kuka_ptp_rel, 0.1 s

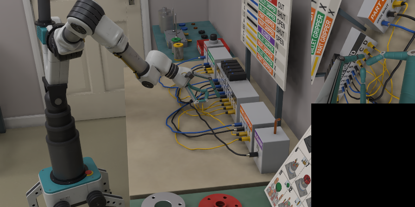R joints 10 124 -46 127 -11 -31 -44, 560 -546 111, 78 -27 -57, -54 19 -82, 8, tips 0 0 200, 13 7 146, -14 8 146. Torso joints 255. Base. Camera -253 -1905 877, 33 83 -45, 91 -40 -6

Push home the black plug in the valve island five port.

PTP_REL {A1 -3.68, A2 0.50, A3 4.40, A4 1.66, A5 2.45, A6 -3.07, A7 -0.33}
